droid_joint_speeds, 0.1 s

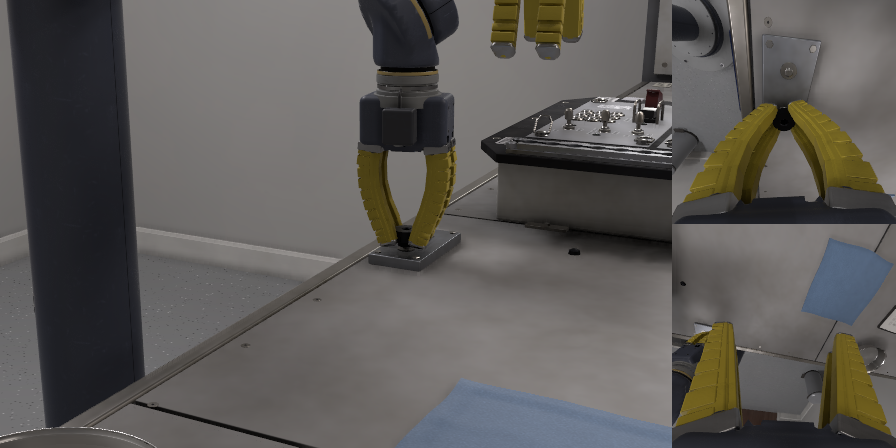R joints 80 64 -76 86 124 -117 72, 591 -529 1030, 0 0 -100, -20 -98 0, 110. L joints 72 -20 -106 62 -126 86 143, 479 -279 804, 1 -3 -100, 99 -14 2, 11. Camera 540 -1278 1103, -13 95 -27, 99 13 0

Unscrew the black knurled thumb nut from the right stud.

[0.00, 0.00, 0.00, 0.00, 0.00, 0.00, 0.00, 0.00, -0.12, 0.02, 0.18, -0.01, -0.26, 0.19, 1.49, 0.98]
